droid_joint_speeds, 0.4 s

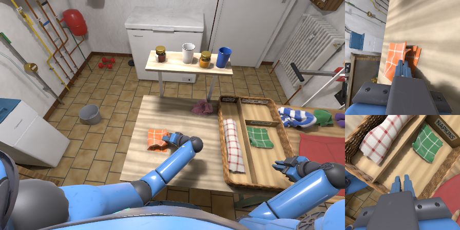R joints 54 -1 122 26 -112 -92, 360 -445 134, 40 15 -91, 73 -66 21, 12. L joints -41 13 74 -52 -99 28, 493 89 34, 37 70 -60, 0 -65 -76, 2. Torso joints 701. Base. Head 6 54. Camera 103 7 817, 58 6 -81, 10 -99 0

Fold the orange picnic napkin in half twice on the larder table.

[0.00, 0.00, 0.00, 0.00, 0.00, 0.00, 0.87, -0.01, 0.03, -0.07, -0.01, 0.01, 0.03, 0.97, 0.000, 0.000, 0.000, 0.000, 0.00, 0.00]
